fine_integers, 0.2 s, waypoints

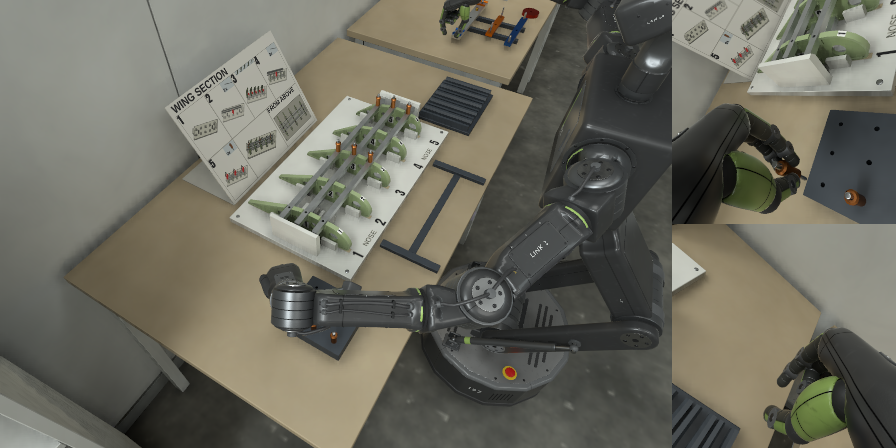R 474 -444 184, 0 1 -100, 100 -1 0, 11, tips 15 28 125, 15 65 126, 7 43 74, -10 40 66, -22 39 60. L 499 561 96, 7 -1 -100, -65 76 -5, 5, tips 15 -37 124, 23 -56 125, 6 -58 125, -9 -40 59, -21 -40 53. Base. Camera 239 909 884, 26 -56 -78, -90 -43 0
47448,-44449,18376,-22303,-22055,-36,1106,1544,2833,12469,1530,6538,12562,652,4339,7443,-1023,4038,6563,-2157,3906,5971,49875,56138,9636,-10703,28926,-564,473,1495,-3741,12372,2334,-5632,12525,564,-5795,12480,-947,-4032,5863,-2113,-3979,5306,0,0,0

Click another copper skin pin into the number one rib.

47483,-44518,18369,-22301,-22051,-44,1187,1526,2811,12468,1492,6543,12556,569,4404,7406,-1029,4031,6544,-2081,3920,5926,51819,53186,14636,-10707,28870,-564,0,1620,-4550,12149,2278,-5302,12366,554,-5341,12281,-952,-4112,5722,-2105,-4054,5217,-3,17,1
